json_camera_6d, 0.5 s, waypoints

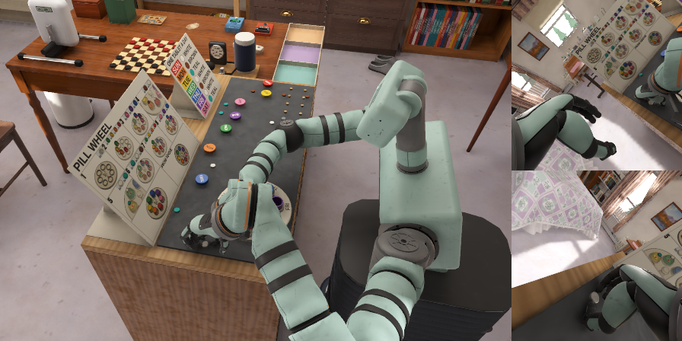R -134 196 1031, -3 69 73, -99 7 -11, 11, tips 15 23 90, 15 56 91, 5 36 63. L -95 151 790, 0 70 72, 96 21 -20, 45, tips 13 -11 105, 18 -69 106, 3 -68 105. Camera 881, 1 -70 -72
{"right": {"position": [-0.134, 0.196, 1.031], "rotation": [0.126, 0.722, -0.680, -0.992, 0.072, -0.107], "gripper": 0.011, "thumb": [0.015, 0.023, 0.090], "index": [0.015, 0.056, 0.091], "middle": [0.005, 0.036, 0.063]}, "left": {"position": [-0.095, 0.151, 0.790], "rotation": [0.290, -0.687, 0.666, 0.957, 0.211, -0.200], "gripper": 0.045, "thumb": [0.013, -0.011, 0.105], "index": [0.018, -0.069, 0.106], "middle": [0.003, -0.068, 0.105]}}

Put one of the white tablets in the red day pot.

{"right": {"position": [-0.135, 0.196, 1.033], "rotation": [0.126, 0.723, -0.679, -0.992, 0.072, -0.107], "gripper": 0.007, "thumb": [0.015, 0.024, 0.090], "index": [0.015, 0.052, 0.090], "middle": [0.005, 0.036, 0.061]}, "left": {"position": [-0.095, 0.151, 0.790], "rotation": [0.291, -0.686, 0.667, 0.957, 0.211, -0.200], "gripper": 0.046, "thumb": [0.013, -0.010, 0.105], "index": [0.018, -0.069, 0.106], "middle": [0.003, -0.069, 0.106]}}
